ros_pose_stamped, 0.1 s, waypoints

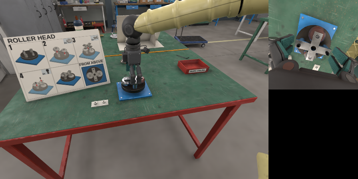R 664 -82 907, 0 0 -100, -100 -7 0, 112. Camera 135 -12 1263, 76 -11 -64, -14 -99 0
pose: {position: {x: 0.6639, y: -0.0824, z: 0.9072}, orientation: {x: -0.733, y: 0.681, z: 0.000, w: 0.001}}
gripper: {position: 0.1115}

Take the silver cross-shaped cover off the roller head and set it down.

pose: {position: {x: 0.6630, y: -0.0826, z: 0.9010}, orientation: {x: -0.734, y: 0.679, z: 0.000, w: 0.001}}
